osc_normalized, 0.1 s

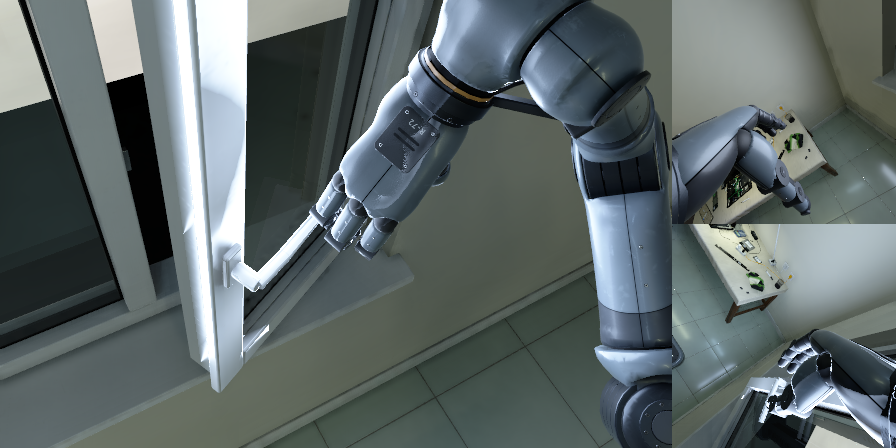R 317 -485 1614, -19 -23 -95, 92 30 -25, 46, tips 17 15 124, 26 77 125, 6 78 125, -15 78 121. L 502 -51 1616, 0 0 -100, -100 0 0, 96, tips 17 13 122, 29 -106 124, 6 -107 125, -18 -107 121. Camera 570 -255 2085, -36 -42 -83, -86 49 13

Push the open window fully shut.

[-0.009, -0.009, -0.062, -0.052, 0.059, 0.084, 0.44, 0.000, 0.016, 0.000, -0.002, -0.031, 0.000, 0.000, -0.025, 0.000, 0.002, -0.026, 0.000, 0.000, 0.000, 0.000, 0.000, 0.000, 0.000, -1.00, 0.000, 0.000, 0.000, 0.000, 0.000, 0.000, 0.000, 0.000, 0.000, 0.000, 0.000, 0.000]
